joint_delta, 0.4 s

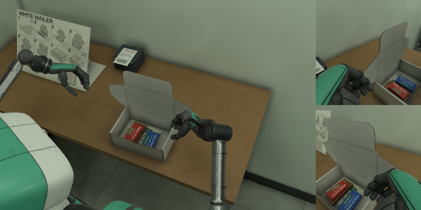R joints 27 32 -11 103 71 -78 19, 495 -138 185, -22 60 -77, 95 31 -3, 34, tips 15 22 124, 21 71 125, 4 72 125, -12 71 122, -27 74 109. L joints 41 50 -20 84 98 -79 -5, 517 251 228, -25 -55 -80, -88 48 -5, 34, tips 15 -23 125, 21 -71 125, 4 -71 125, -12 -72 122, -27 -74 109. Torso joints 337. Base. Camera -105 -395 1094, 58 30 -76, 40 -92 -6

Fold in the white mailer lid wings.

R528492541394474524624500t500500500i501500500m500500500r500500500l500501500 L467489492505444603713501t500500499m500500500l500500500 B500500500
